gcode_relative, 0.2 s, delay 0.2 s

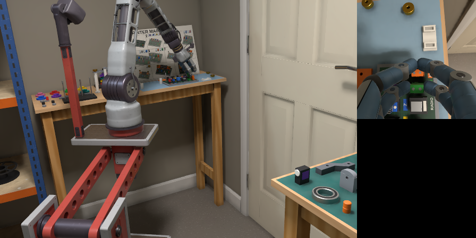R 830 -239 908, 35 -37 -86, -82 -57 -9, 0, tips 18 -5 146, 18 8 146, -18 17 146, -18 -16 146. Base. Camera -1072 -509 1272, 93 18 -32, 17 -98 -6

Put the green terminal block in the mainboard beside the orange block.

G91 G1 X-0.4 Y0.5 Z-3.7 A0.7 B0.2 C0.1 S0.1
